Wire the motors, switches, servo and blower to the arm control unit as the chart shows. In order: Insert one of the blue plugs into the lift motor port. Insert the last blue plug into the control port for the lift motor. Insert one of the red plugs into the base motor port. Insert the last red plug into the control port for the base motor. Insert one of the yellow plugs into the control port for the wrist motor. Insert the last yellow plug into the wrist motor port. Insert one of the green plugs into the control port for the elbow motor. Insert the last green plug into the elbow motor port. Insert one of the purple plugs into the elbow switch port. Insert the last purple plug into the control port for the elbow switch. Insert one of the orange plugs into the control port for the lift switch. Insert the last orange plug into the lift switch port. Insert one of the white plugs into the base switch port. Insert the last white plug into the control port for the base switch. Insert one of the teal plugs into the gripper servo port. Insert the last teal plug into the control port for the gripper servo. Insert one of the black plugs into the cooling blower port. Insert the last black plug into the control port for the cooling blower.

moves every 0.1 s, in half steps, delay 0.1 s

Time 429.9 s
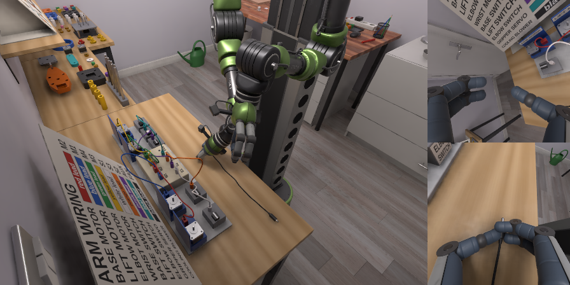C544 R495674422467576556561472574000t500495626i512501627m488514630e514577473 L517609347486561422490577563037t500527629i512474631m488473630e587584436

Rt500510494m500484492
hold
R501494502
R501484502
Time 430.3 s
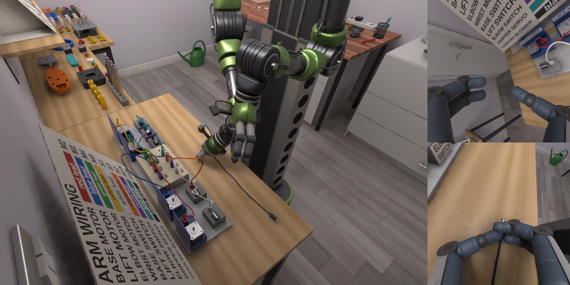C544 R496674422467576556561472574000t500495626i512500627m488514630e514577474 L517609347486561422490577563037t500527629i512474631m488473630e587584436

R501470502
R501458504t500508496i500496498m500486492
R501460504t500504499i500499500m500489494
R499468504t500503500i500501500m500490495
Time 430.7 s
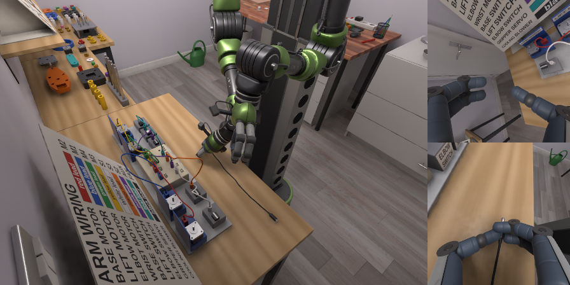C544 R496668422467576556561472574000t500494627i512501628m488513631e514579479 L517609347486561422490577563037t500527629i512474631m488473630e587584436

R499480504
Ri500499499
hold
R501500502
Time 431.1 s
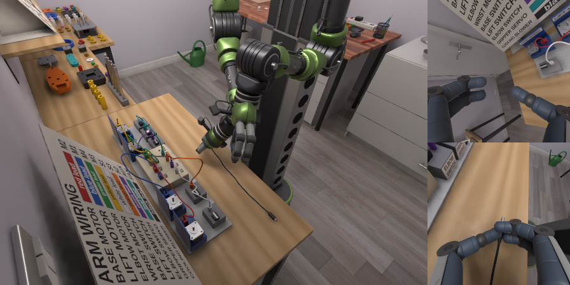C544 R495666423467576556561472574000t500493628i512502628m488513631e513580481 L517609347486561422490577563037t500527629i512474631m488473630e587584436

hold
hold
R496502507496502501500
R489504512488504502500m500489493
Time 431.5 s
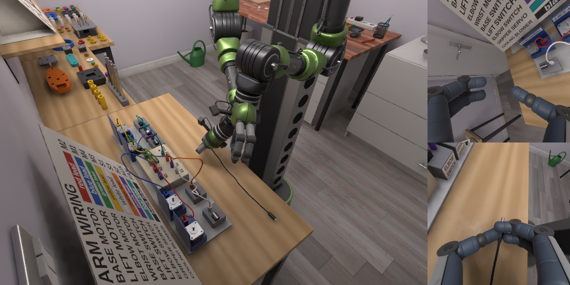C544 R495666423467576556562472574000t500493628i512502628m488513631e513580481 L517609347486561422490577563037t500527629i512474631m488473630e587584436

R480508523478508503500
R472508532467510502500
R463502543459514502500
R457492551453514502500t500505498i500497499
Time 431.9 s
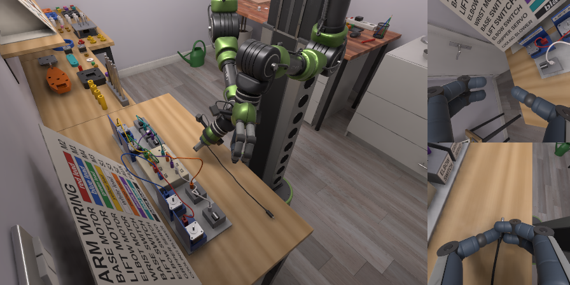C544 R491668427469584544566486574000t500493628i512502628m488513631e511584494 L517609347486561422490577563037t500527629i512474631m488473630e587584436

R455478558449516503500t500504499i500498499
R452466563447518504500t500506498i500497498m500488492
R449460566447522506500t500507496i500496497m500487491
R442460570449524505500t500509494i500495496m500485490
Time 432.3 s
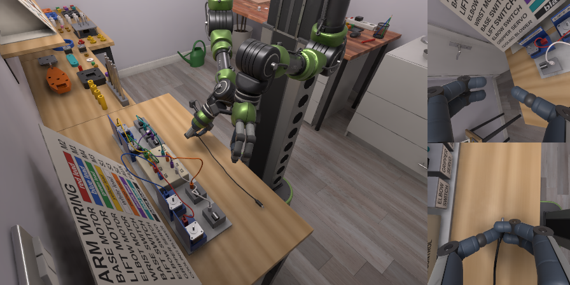C544 R484664436471593521573507568000t500494629i512501628m488513631e508586520 L517609347486561422490577563037t500527629i512474631m488473630e587584436

R437462576451526504500t500510494i500494496m500484489
R434464579453528504500t500511493i500493495m500483488
R435464581454532506500i500493495m500482487
R434466579456534505500t500512493i500493495
